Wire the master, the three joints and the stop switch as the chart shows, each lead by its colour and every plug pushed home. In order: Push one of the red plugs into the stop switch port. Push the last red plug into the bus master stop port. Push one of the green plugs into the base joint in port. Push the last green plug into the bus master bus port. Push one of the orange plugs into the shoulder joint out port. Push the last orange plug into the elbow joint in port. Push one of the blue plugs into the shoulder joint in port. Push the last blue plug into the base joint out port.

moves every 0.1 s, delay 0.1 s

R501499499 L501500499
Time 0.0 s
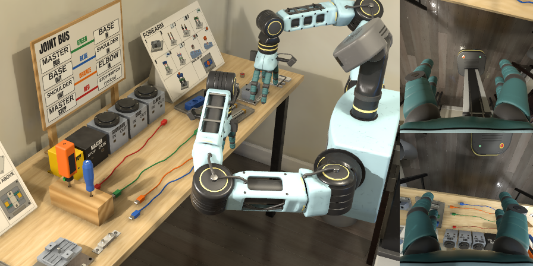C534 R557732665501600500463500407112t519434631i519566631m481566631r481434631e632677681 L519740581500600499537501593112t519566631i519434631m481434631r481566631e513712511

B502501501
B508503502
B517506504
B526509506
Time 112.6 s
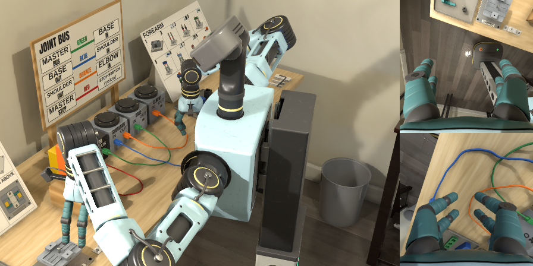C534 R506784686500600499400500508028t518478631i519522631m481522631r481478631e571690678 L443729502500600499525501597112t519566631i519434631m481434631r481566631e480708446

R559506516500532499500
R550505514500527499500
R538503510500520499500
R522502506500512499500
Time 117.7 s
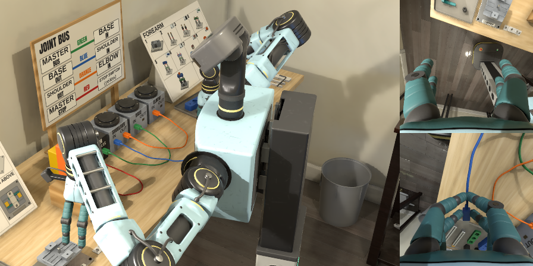C534 R513782694500600499400500504000t518495631i519505631m481513630r481487630e574688675 L443729502500600499525501597112t519566631i519434631m481434631r481566631e480708446

R459498510500465500500
R460499509500465501500
R460499508500465501500
R460498508501465501500
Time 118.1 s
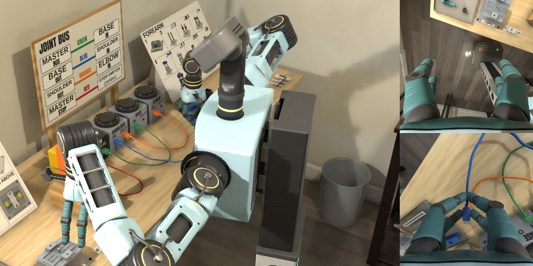C534 R500781697501600499405500468000t518495631i519505631m481513630r481487630e567694681 L443729502500600499525501597112t519566631i519434631m481434631r481566631e480708446

R459499509501465501500
R459502510501465501500
R459508512500467500500
R462516512501474500500
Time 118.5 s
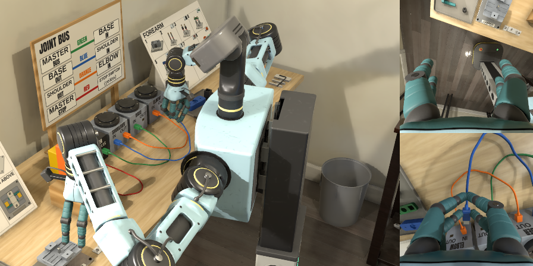C534 R484781702501600499431500427000t518495631i519505631m481513630r481487630e554706689 L443729502500600499525501597112t519566631i519434631m481434631r481566631e480708446

R467524512501482501500
R475526510501490501500
R483525509
R491516505
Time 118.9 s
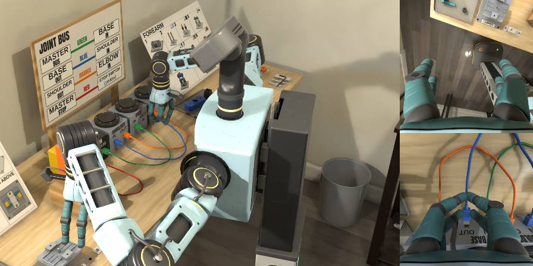C534 R473788706501600499448500415000t518495631i519505631m481513630r481487630e546715692 L443729502500600499525501597112t519566631i519434631m481434631r481566631e480708446

R497508503
hold
hold
hold
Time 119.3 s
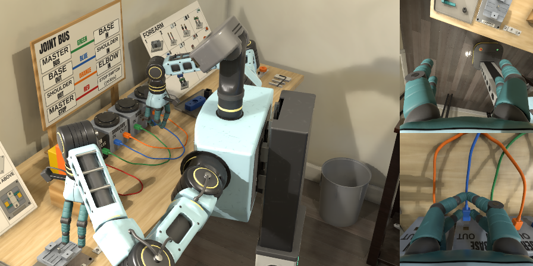C534 R470792707501600499449500414000t518495631i519505631m481513630r481487630e543718692 L443729502500600499525501597112t519566631i519434631m481434631r481566631e480708446

hold
R499500501
R497500502
R495500503
R495501504
